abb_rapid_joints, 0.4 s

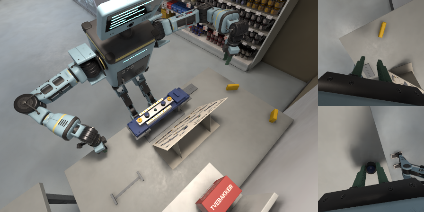R joints 113 88 -111 118 -102 69 -49, 357 -455 18, 0 0 -100, -99 14 0, 28. L joints 141 67 -107 91 -81 96 75, 500 459 247, 0 1 -100, 79 -61 -1, 36. Torso joints 408. Base. Camera 833 -331 887, -46 32 -83, 64 76 -7
T_ROB_R: MoveAbsJ [112.7,87.7,-111.0,118.0,-102.2,68.5,-49.3], vmax, fine, tool0;
T_ROB_R: g_MoveTo 28.4;
T_ROB_L: MoveAbsJ [141.4,67.3,-106.8,91.1,-81.2,96.4,75.0], vmax, fine, tool0;
T_ROB_L: g_MoveTo 35.5;
Set_torso [407.6];
Set_base [0.0,0.0,0.0];

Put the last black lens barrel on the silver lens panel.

T_ROB_R: MoveAbsJ [114.6,88.8,-108.1,120.0,-100.2,73.0,-51.4], vmax, fine, tool0;
T_ROB_R: g_MoveTo 0.0;
Set_base [0.2,0.0,0.0];
